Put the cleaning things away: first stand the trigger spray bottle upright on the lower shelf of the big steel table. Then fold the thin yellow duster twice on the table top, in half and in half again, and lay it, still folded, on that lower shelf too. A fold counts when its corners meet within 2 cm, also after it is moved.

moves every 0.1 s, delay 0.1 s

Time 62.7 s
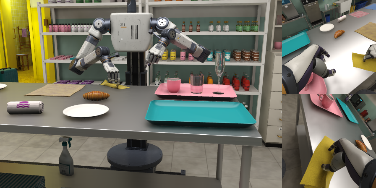C514 R459588695500600501562500422044t517505625i515585626m507544574r491540566l479539560e386572763 L511556669460591514533500594032t515486624i515421625m506456574r490460566l478461560e602547729

R485484516487498495500t498506500i500498500
R482490519484497494500i500496500
R481495520482496494500
R481496519482496494500
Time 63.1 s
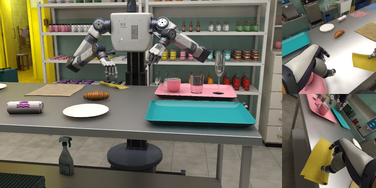C514 R454581700507598484563483424046t516505624i515588625m507544574r491540566l479539560e377568776 L511556669460591514533500594032t515486624i515421625m506456574r490460566l478461560e602547729

R481496518482496493500t500501500
R482496518482497493500
R482498519482496493500
R482500519482495493500
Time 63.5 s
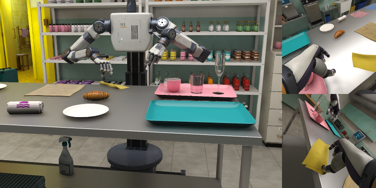C514 R446579706518590461564459435044t515506624i515587625m507544574r491540566l479539560e364555799 L511556669460591514533500594032t515486624i515421625m506456574r490460566l478461560e602547729

R484506518484493491500
R488512517486491489500
R490517515488490489500
R490520514490489488500
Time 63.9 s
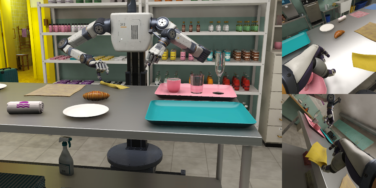C514 R440581713534576445563438453044t515506624i515587625m507544574r491540566l479539560e356537809 L511556669460591514533500594032t515486624i515421625m506456574r490460566l478461560e602547729

R490521514491488488500
R491522515490488488500
R502524508490491489500
R517526496489497492500
